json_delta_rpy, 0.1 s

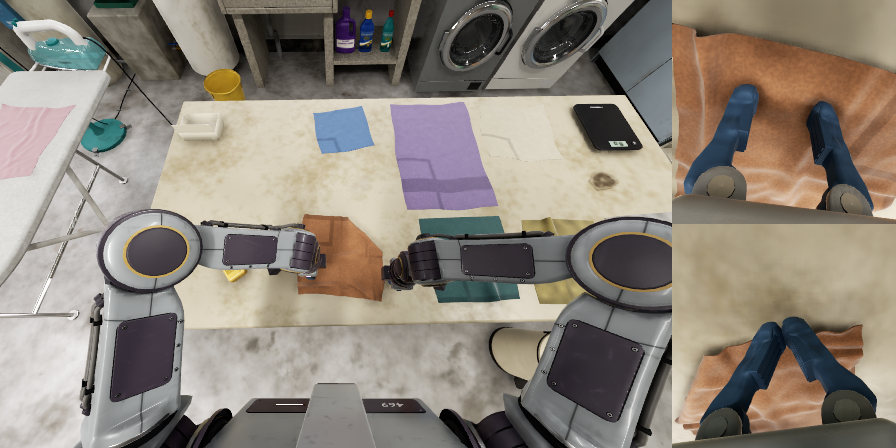R 301 -156 856, 0 1 -100, -100 3 0, 0. L 334 71 836, 0 0 -100, 100 0 0, 36. Base. Head 0 69. Camera 216 0 1480, 36 0 -93, 0 -100 0

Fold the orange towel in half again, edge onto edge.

{"right": {"position": {"x": -3.1, "y": 5.3, "z": 2.2}, "rotation": {"roll": 1.0, "pitch": 0.0, "yaw": -2.2}, "grip": 0.56}, "left": {"grip": 0.51}}
